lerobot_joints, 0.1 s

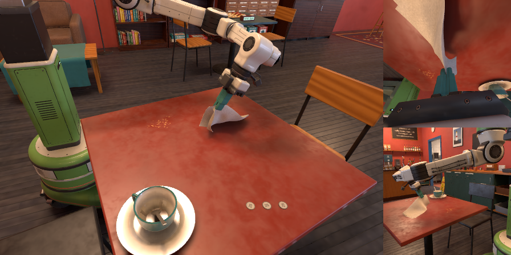R joints 22 76 91 66 -104 -89 84, 538 -484 857, -44 7 -89, 12 -98 -14, 2. Torso joints 360. Camera 197 -1071 1249, 31 75 -59, 93 -36 3
{"j1.pos": 22.1, "j2.pos": 76.3, "j3.pos": 90.6, "j4.pos": 65.8, "j5.pos": -103.7, "j6.pos": -89.2, "j7.pos": 84.2, "grip.pos": 2, "t1.pos": 360.0}

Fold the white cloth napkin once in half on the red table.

{"j1.pos": 27.9, "j2.pos": 75.5, "j3.pos": 90.8, "j4.pos": 56.8, "j5.pos": -105.4, "j6.pos": -90.9, "j7.pos": 90.9, "grip.pos": 0, "t1.pos": 359.8}
